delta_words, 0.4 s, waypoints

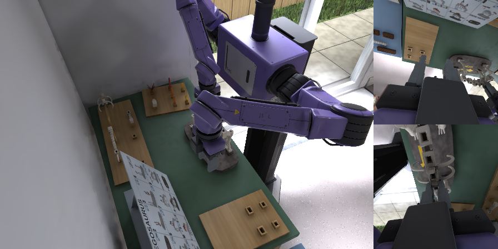R 52 830 845, 1 100 0, -88 1 -48, 13. L 34 672 471, 0 100 0, -46 0 89, 40. Base. Camera 1822, -3 74 68, 100 4 0

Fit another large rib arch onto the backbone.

R left 1 down 3 close 13 L right 0 tipaway 0 B500500500
